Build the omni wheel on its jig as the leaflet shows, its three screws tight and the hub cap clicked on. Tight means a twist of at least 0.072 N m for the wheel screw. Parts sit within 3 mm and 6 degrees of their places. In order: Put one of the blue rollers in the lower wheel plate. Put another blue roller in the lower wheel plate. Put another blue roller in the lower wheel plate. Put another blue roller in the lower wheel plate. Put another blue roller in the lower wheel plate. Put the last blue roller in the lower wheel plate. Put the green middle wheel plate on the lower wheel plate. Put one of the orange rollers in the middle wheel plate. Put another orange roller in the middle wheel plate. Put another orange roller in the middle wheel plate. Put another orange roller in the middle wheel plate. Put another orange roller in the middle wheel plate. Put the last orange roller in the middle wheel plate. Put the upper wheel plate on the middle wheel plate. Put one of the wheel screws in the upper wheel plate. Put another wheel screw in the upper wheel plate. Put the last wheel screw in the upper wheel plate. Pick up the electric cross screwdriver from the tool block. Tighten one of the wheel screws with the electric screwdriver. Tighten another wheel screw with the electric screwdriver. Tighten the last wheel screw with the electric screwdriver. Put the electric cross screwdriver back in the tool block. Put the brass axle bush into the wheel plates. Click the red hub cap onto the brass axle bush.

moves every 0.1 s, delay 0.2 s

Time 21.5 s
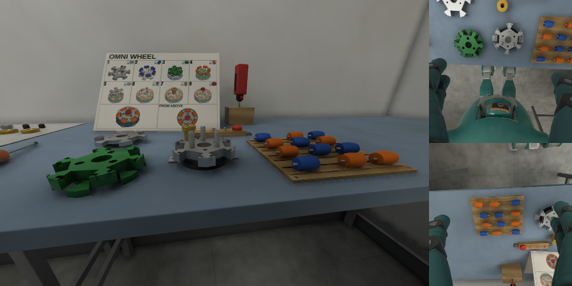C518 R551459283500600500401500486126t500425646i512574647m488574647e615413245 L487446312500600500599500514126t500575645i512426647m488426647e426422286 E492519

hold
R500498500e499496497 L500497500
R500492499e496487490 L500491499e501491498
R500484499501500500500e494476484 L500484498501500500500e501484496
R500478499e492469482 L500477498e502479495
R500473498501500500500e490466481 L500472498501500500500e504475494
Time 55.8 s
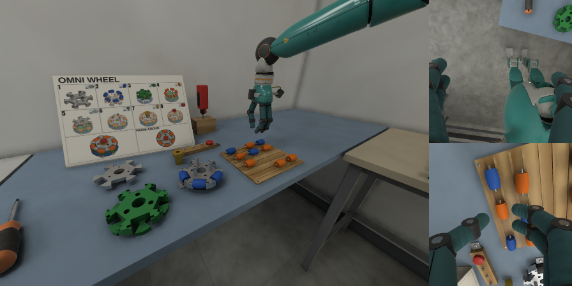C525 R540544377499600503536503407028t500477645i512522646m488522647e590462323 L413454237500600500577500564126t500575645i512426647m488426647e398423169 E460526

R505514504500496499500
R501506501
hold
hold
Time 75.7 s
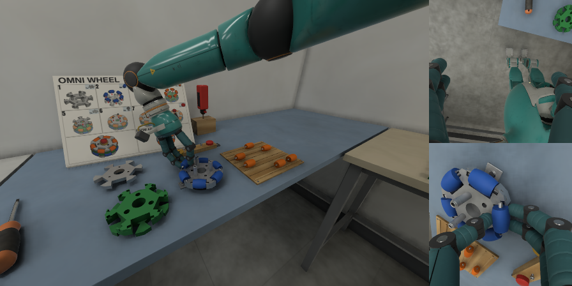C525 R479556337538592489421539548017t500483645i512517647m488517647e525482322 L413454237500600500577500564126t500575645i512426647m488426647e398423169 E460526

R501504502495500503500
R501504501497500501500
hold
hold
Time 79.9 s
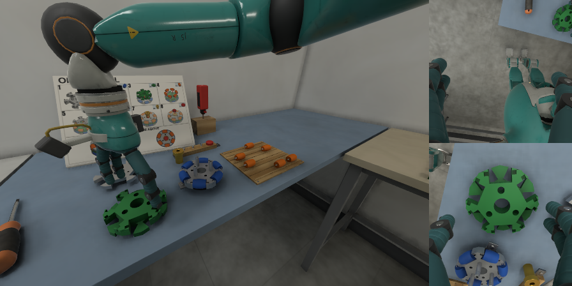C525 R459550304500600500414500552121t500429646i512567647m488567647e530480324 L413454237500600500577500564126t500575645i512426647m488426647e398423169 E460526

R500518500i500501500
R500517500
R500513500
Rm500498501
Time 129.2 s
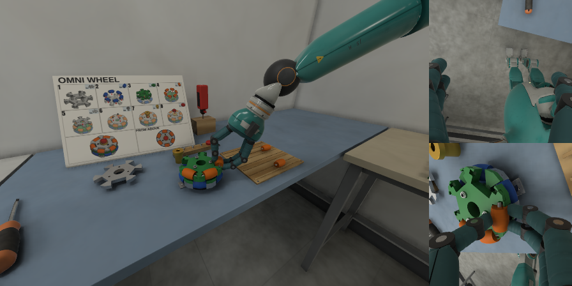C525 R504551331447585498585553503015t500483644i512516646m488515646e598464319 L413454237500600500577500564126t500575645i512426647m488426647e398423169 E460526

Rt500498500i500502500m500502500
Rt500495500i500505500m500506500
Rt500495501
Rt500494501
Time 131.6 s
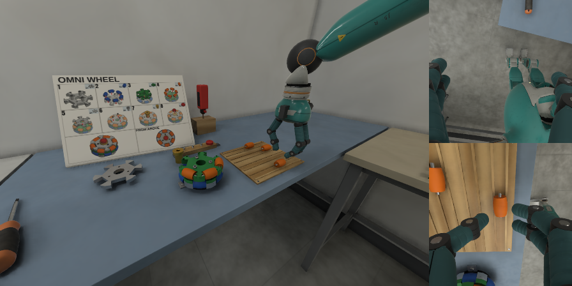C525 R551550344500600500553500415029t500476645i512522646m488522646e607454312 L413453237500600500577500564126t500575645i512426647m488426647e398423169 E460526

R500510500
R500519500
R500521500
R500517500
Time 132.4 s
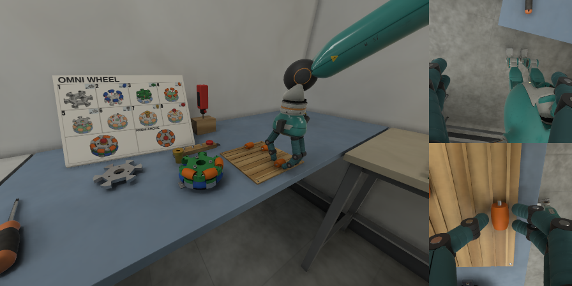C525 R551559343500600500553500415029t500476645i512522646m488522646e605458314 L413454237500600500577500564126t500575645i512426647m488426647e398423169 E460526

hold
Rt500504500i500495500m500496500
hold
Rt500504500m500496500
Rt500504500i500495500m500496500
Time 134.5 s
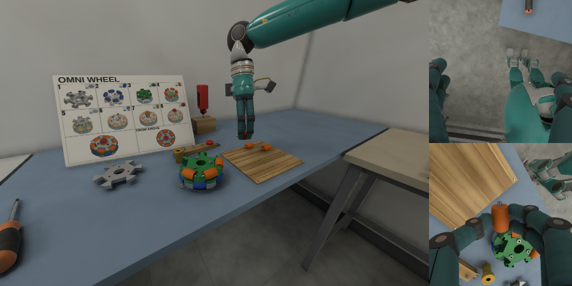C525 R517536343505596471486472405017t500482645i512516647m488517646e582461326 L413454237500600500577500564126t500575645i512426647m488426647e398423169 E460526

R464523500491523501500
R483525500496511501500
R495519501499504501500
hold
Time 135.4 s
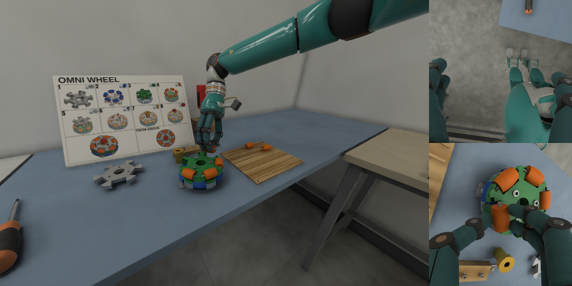C525 R496547343489589455450456425017t500482645i512516647m488517646e563473330 L413454237500600500577500564126t500575645i512426647m488426647e398423169 E460526

R501505500500501500500
R500504500
hold
R499502500
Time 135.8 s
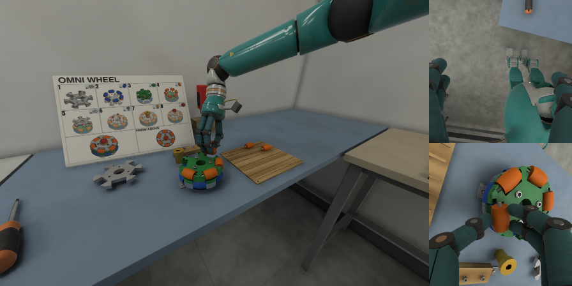C525 R497548343489589455450456425017t500482645i512516647m488517646e563474330 L413454237500600500577500564126t500575645i512426647m488426647e398423169 E460526

R500503500502500502500
R501503500503500505500
R502503499504500507500
R502503499504500507500
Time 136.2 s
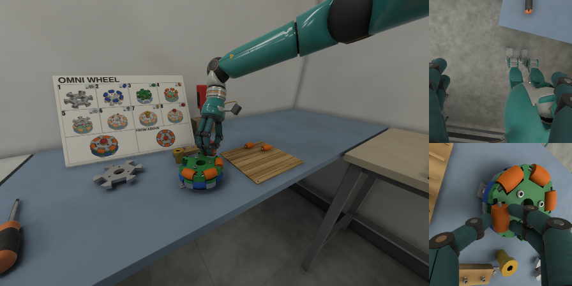C525 R497550343488589457450457425017t500482645i512516647m488517646e564474330 L413454237500600500577500564126t500575645i512426647m488426647e398423169 E460526

R502503499503500505500
R501503500502500503500
hold
Ri500492497
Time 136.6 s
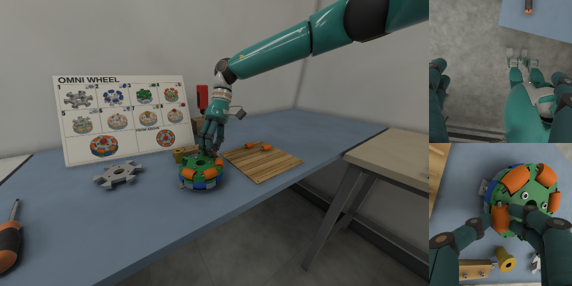C525 R497551342480590461454456423017t500482645i512516647m488517646e570474329 L413454237500600500577500564126t500575645i512426647m488426647e398423169 E460526

hold
Rm500494498
Rt500507498i500494498m500495499
Rt500503499i500498499m500498499
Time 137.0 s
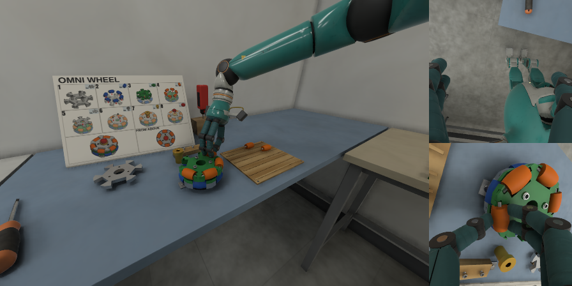C525 R497551343479590462455456422015t500483645i512515646m488515646e571474329 L413454237500600500577500564126t500575645i512426647m488426647e398423169 E460526

Rt500500499i500501500m500500499
Rt500499500i500501500m500501500
Rt500498500i500502500m500503500
Ri500503500m500503500
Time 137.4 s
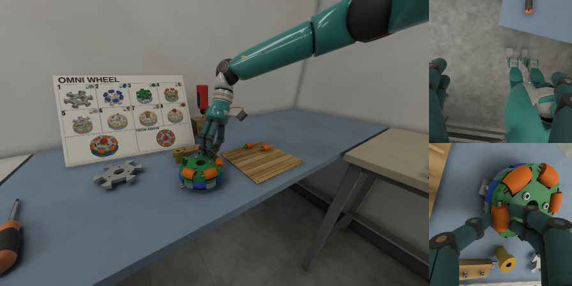C525 R497551343479590462455456422019t500481645i512517646m488517646e571474329 L413454237500600500577500564126t500575645i512426647m488426647e398423169 E460526

Rt500498499
Ri500502500
R501498501t500498500i500502500m500501500
R503487504m500502500
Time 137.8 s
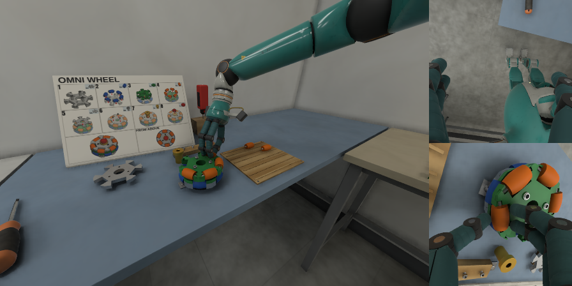C525 R497551342479590462455456422023t500479645i512520646m488520646e571474329 L413454237500600500577500564126t500575645i512426647m488426647e398423169 E460526

R506475509500499500500m500502501
R516467513503492499500i500501500
R528467517507484497500
R541478522510476496500
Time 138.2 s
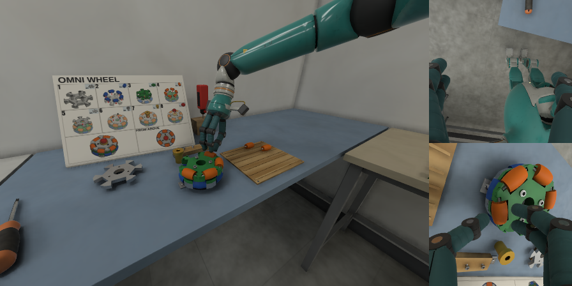C525 R499546344479590462455457422027t500477645i512521646m488521646e572471329 L413454237500600500577500564126t500575645i512426647m488426647e398423169 E460526

R551491526513471496500
R556498527514469497500e525485492
R555500526514469499500
R554502526514470501500
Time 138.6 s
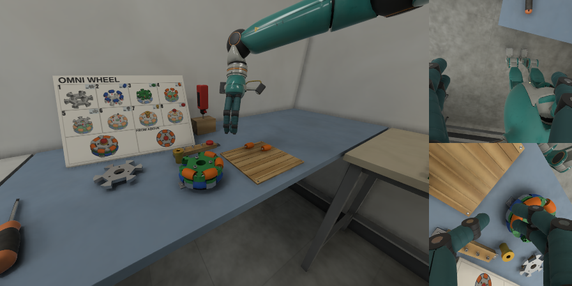C525 R516536354494596472483471406028t500477645i512522646m488522647e578464327 L413454237500600500577500564126t500575645i512426647m488426647e398423169 E460526

R552506524514471502500
R542518519511476503500
R529529513508483503500
R515531507504491501500
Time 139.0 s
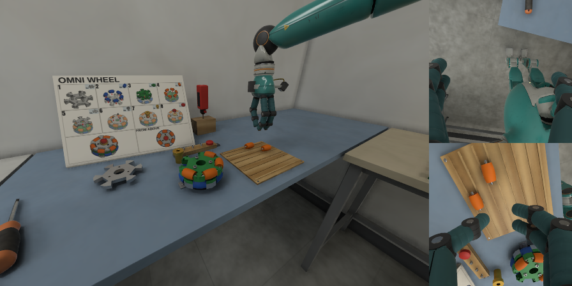C525 R540537366502600492527492404028t500477645i512522646m488522647e592459322 L413454237500600500577500564126t500575645i512426647m488426647e398423169 E460526

R506525503
R501514500
hold
hold
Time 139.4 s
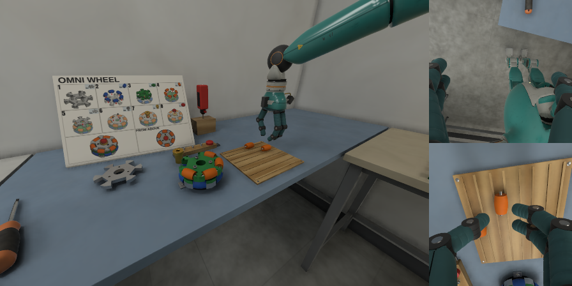C525 R548549369500600499543499409028t500477645i512522646m488522647e596462320 L413454237500600500577500564126t500575645i512426647m488426647e398423169 E460526

R500500500
R499502500
R500510500
R501518500500501500500
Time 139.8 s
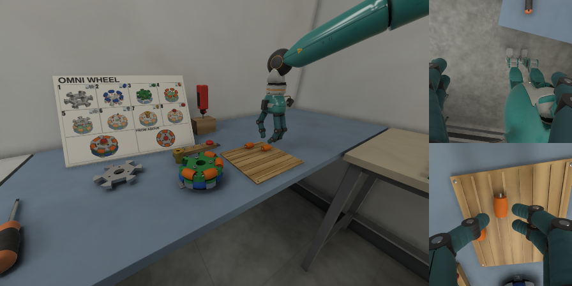C525 R548551369500600500542500409028t500477645i512522646m488522647e596463320 L413454237500600500577500564126t500575645i512426647m488426647e398423169 E460526

R501520499
R501517499
R500511500
R500506500
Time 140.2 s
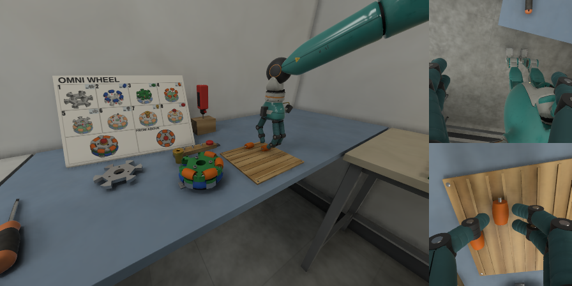C525 R549557369500600500541499409028t500477645i512522646m488522647e595465321 L413454237500600500577500564126t500575645i512426647m488426647e398423169 E460526

hold
hold
R500500500
hold
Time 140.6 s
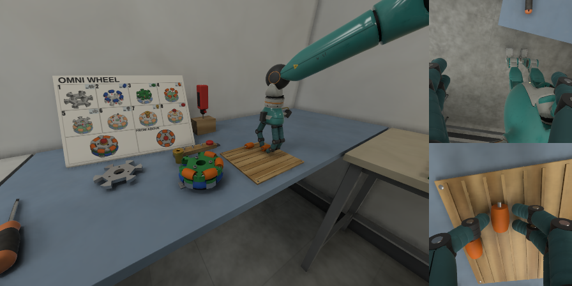C525 R549560369500600500541500409028t500477645i512522646m488522647e594467321 L413454237500600500577500564126t500575645i512426647m488426647e398423169 E460526

Rt500503500i500496500m500495500
Rt500504500
Rt500504500i500496500m500494500
Rt500504500i500495500m500494500
Rt500499500m500494500
Rt500501500i500499500m500498499
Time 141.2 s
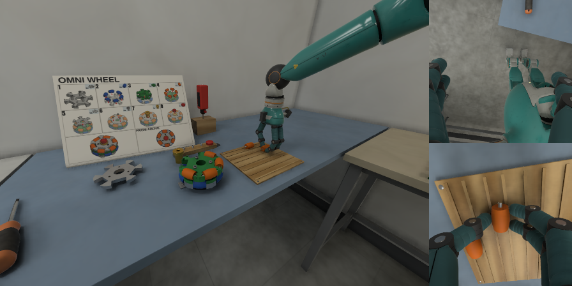C525 R549560369500600500541500409020t500480645i512518646m488518647e594467321 L413454237500600500577500564126t500575645i512426647m488426647e398423169 E460526

Rt500505498i500498499m500496498
Rt500511496i500496498m500494497
Rt500512495i500493497m500492497
Rt500511496
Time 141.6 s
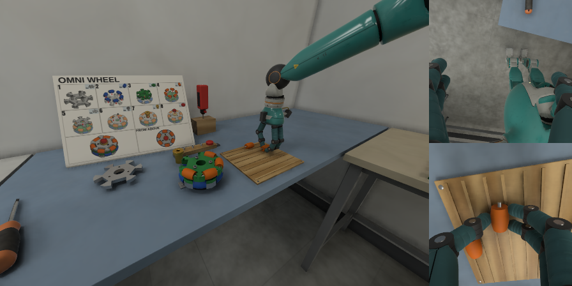C525 R549560369500600500541500409019t500480645i512517647m488516647e594467321 L413454237500600500577500564126t500575645i512426647m488426647e398423169 E460526

R500498500m500491497
R500486500t500510497
R499470499
R494456497499500499500
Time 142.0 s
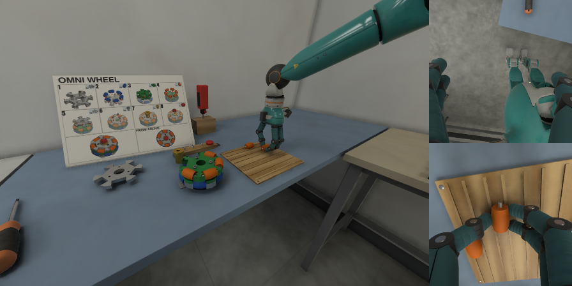C525 R549559369500600500541499409017t500482645i512517646m488516647e594467321 L413454237500600500577500564126t500575645i512426647m488426647e398423169 E460526

R484450493497500498500e497480499
R466461487494499495500
R451477481492498493500
R442492477490497491500
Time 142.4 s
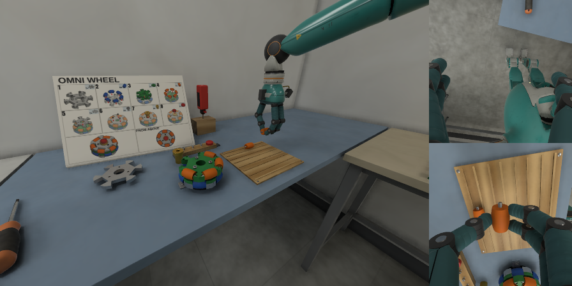C525 R544540367502600497541497409017t500482645i512517646m488516647e595460320 L413454237500600500577500564126t500575645i512426647m488426647e398424169 E460526

R441498477490498491500
R440500476490498491500
R440500476491498491500
R440501476491498490500
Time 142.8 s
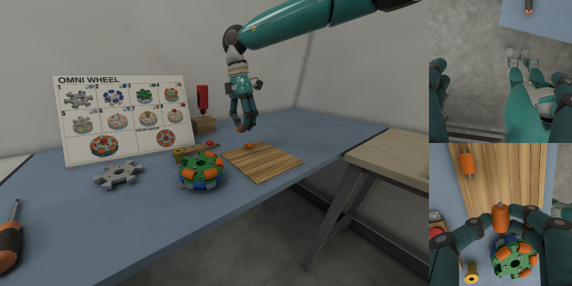C525 R519537357515597483543478412017t500482645i512517646m488516647e576463328 L413454237500600500577500564126t500575645i512426647m488426647e398423169 E460526

R441503477491499490500
R446510479492499492500
R455519482493499494500
R474524489496499496500
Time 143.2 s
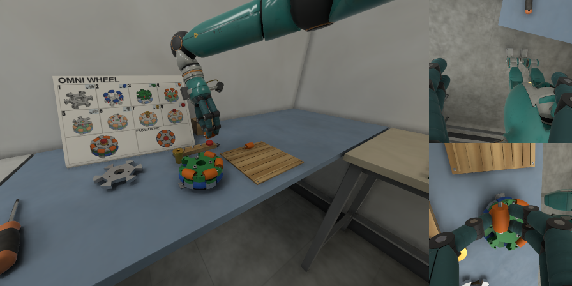C525 R493537346530591470540460418017t500482645i512517646m488516647e544470329 L413454237500600500577500564126t500575645i512426647m488426647e398423169 E460526

R490523496
R498514500
hold
hold
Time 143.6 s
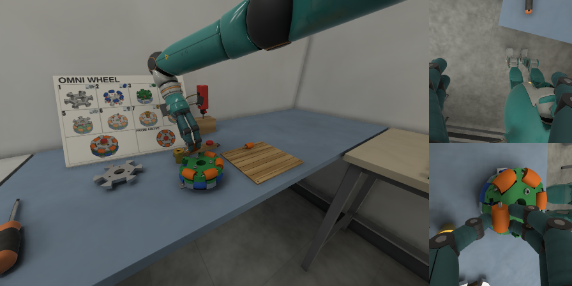C525 R483547342535587466539453421017t500482645i512517646m488516647e524478322 L413454237500600500577500564126t500575645i512426647m488426647e398423169 E460526

hold
R501503500499500501500
R501505500498499502500
R501504501499499502500
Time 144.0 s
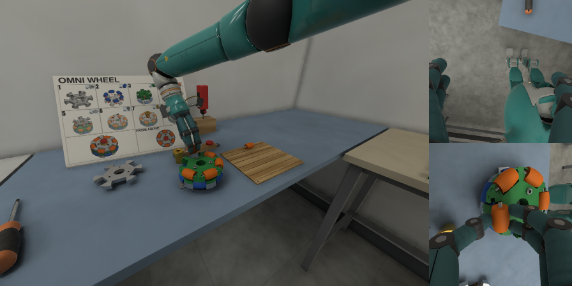C525 R483547342534588466539454421017t500482645i512517646m488516647e524479322 L413454237500600500577500564126t500575645i512426647m488426647e398423169 E460526

R500503500
R500503499
R499503499
R499503500498500503500
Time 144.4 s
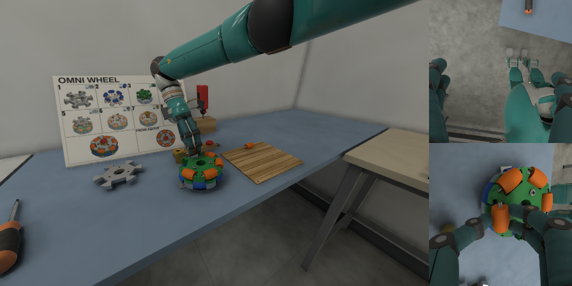C525 R483549342533588465541453422017t500482645i512517646m488516647e525480322 L413454237500600500577500564126t500575645i512426647m488426647e398423169 E460526

R501503501497500505500
R502503501496500507500i500493498
R502503501495500507500
R502504501497500505500
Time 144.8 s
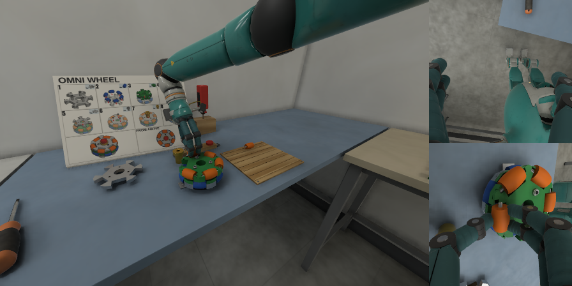C525 R483550342528588462543453423013t500484644i512515645m488514646e526481323 L413454237500600500577500564126t500575645i512426647m488426647e398423169 E460526

R500504500499500503500t500509497i500493498
hold
R500502500
hold
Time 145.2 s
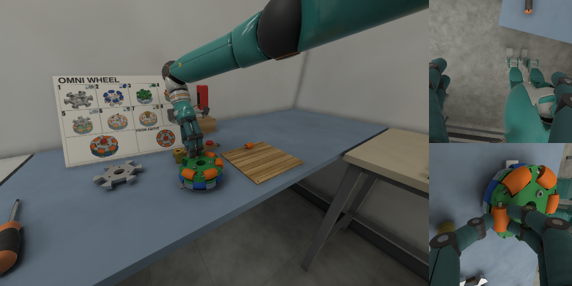C525 R484551342522588459547453425012t500485644i512514645m488513646e530482324 L413454237500600500577500564126t500575645i512426647m488426647e398423169 E460526

hold
Rt500507498i500496499m500494499
Rt500503499i500498500m500498500
Rt500500499i500500499m500500499
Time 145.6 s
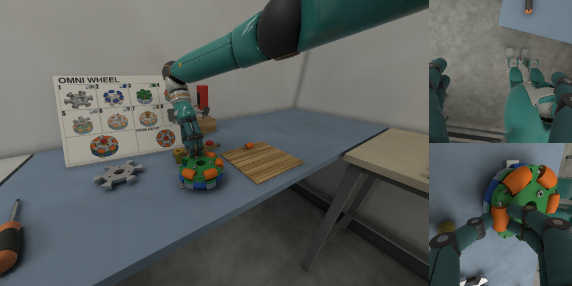C525 R484551342522588459547453425014t500483645i512515646m488514646e529482324 L413454237500600500577500564126t500575645i512426647m488426647e398424169 E460526

Rt500499499i500501499m500501499
Rt500499499i500502499m500502499
Rt500497500i500504500m500504500
Rt500496500i500505501m500506501
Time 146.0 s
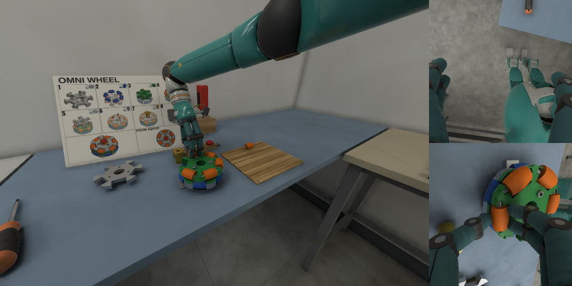C525 R484552342522588459547453425019t500480645i512517645m488516646e529482324 L413454237500600500577500564126t500575645i512426647m488426647e398423169 E460526

hold
R499498501
R497489504m500501500
R497478508
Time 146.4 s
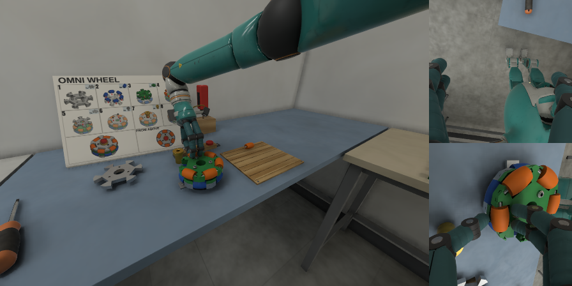C525 R484552342522588459547453425027t500477645i512521646m488521647e530482324 L413454237500600500577500564126t500575645i512426647m488426647e398423169 E460526

R506468511502500501500
R518465514504500503500
R533475520507501504500
R544490525510501505500
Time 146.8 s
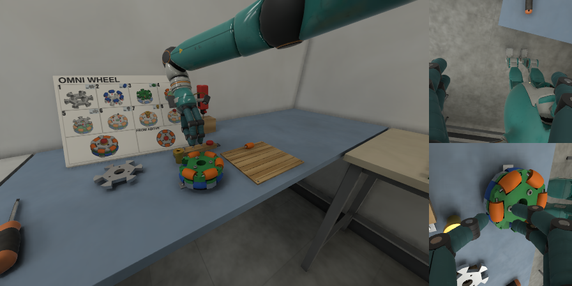C525 R485541346521590461547456424028t500476645i512522646m488522647e531477325 L413454237500600500577500564126t500575645i512426647m488426647e399423169 E460526

R548498527512501506500
R549499527512501507500e559484503
R550500527511501506500
R550501527511501506500
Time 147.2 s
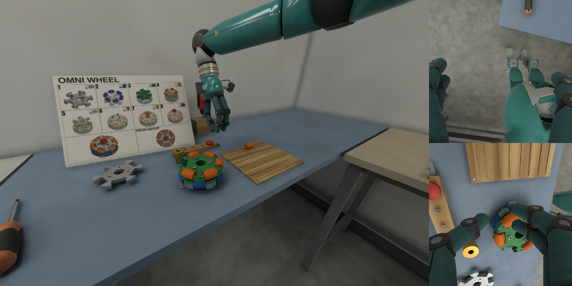C525 R504536357513596476549473417028t500476645i512522646m488522647e554469330 L413454237500600500577500564126t500575645i512426647m488426647e398423169 E460526

R548504526512500506500
R544508524511500506500
R534519519508501504500
R522529512505501502500
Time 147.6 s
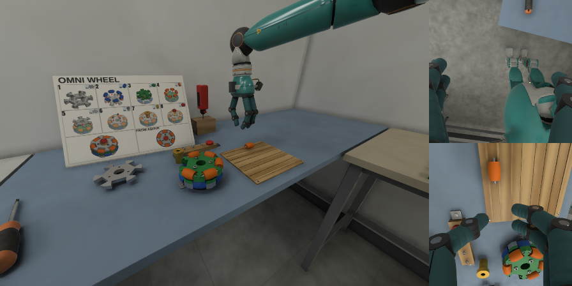C525 R525538369504600493550492414028t500476645i512522646m488522647e577464327 L413454237500600500577500564126t500575645i512426647m488426647e398423169 E460526

R510530506503500501500
R503522502
R500512500
hold
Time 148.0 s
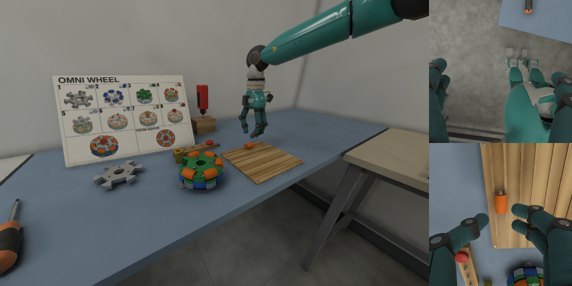C525 R533549374500600500550500413028t500476645i512522646m488522647e585467325 L413454237500600500577500564126t500575645i512426647m488426647e398423169 E460526

hold
hold
R501510500
R502519499500501500500
R502521499
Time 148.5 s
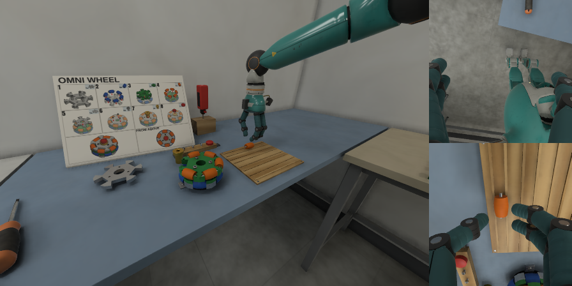C525 R533551374500600500550500413028t500476645i512522646m488522647e585468325 L413454237500600500577500564126t500575645i512426647m488426647e398423169 E460526

R500517500
R500511500
R500505500
R500502500
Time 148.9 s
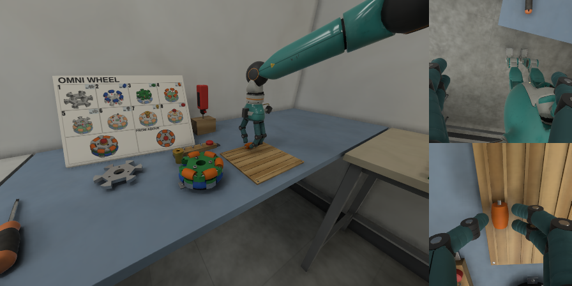C525 R534559374500600500549500413028t500476645i512522646m488522647e583472326 L413454237500600500577500564126t500575645i512426647m488426647e398423169 E460526

hold
hold
Rt500503500i500497500m500496500
Rt500504500i500496500m500495500
Rt500504500i500496500m500495500
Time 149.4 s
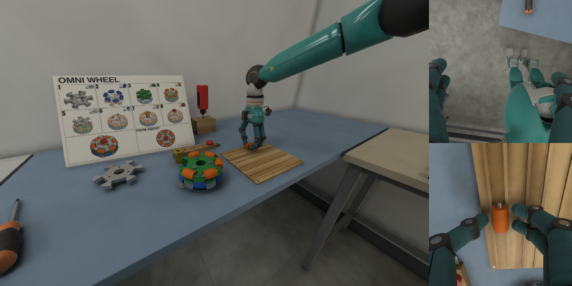C525 R534560374500600500549500413028t500476645i512522646m488522647e583473326 L413454237500600500577500564126t500575645i512426647m488426647e398423169 E460526

Rt500504500i500496500m500495500
Rt500501500i500496500m500495500
Rt500499500i500496500m500500499
Rt500503499i500499499m500498499
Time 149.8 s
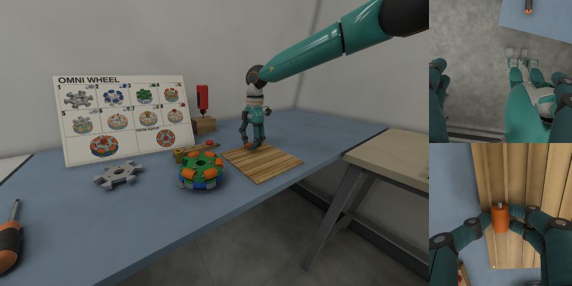C525 R534560374500600500549500413020t500480645i512518646m488517647e583473326 L413454237500600500577500564126t500575645i512426647m488426647e398423169 E460526

Rt500508497i500497498m500495498
Rt500512496i500494498m500492498
Ri500493498m500492497
hold
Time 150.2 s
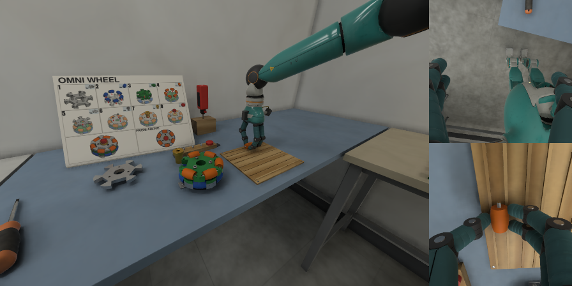C525 R534560374500600500549500413019t500480645i512517646m488516646e583473326 L413454237500600500577500564126t500575645i512426647m488426647e398423169 E460526

Rm500491497
R500498500
R500488500
R499475500
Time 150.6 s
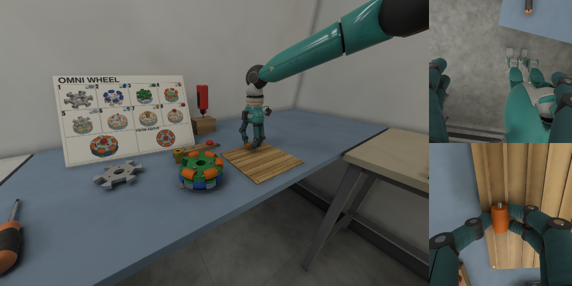C525 R534560374500600500549500413017t500481645i512516646m488516646e583473326 L413454237500600500577500564126t500575645i512426647m488426647e398423169 E460526

R497462498500499500500
R492454494498496499500
R480459485496489496500e489482503
R467471475495482493500
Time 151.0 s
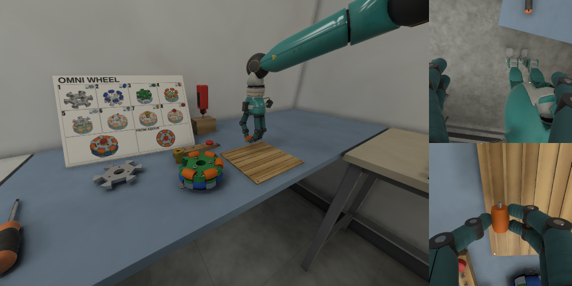C525 R533550374500600500550500413017t500481645i512516646m488516646e585468325 L413454237500600500577500564126t500575645i512426647m488426647e398423169 E460526

R458484469495478491500
R454494467495477490500
R453499465495476490500
R454500466496476490500
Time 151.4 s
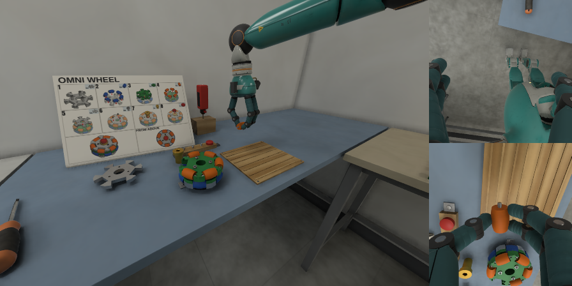C525 R521536364510599495568490428017t500481645i512516646m488516646e577463328 L413454237500600500577500564126t500575645i512426647m488426647e398423169 E460526

R454500466498477489500
R452500464499477489500
R453501463500477489500
R455504464500477490500
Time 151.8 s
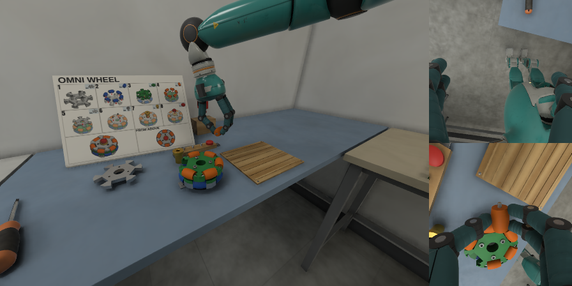C525 R500536349527596496587474457017t500481645i512516646m488516646e555466330 L413454237500600500577500564126t500575645i512426647m488426647e398423169 E460526

R462513470501481491500
R471522477502485493500
R483525486501491496500
R494521495
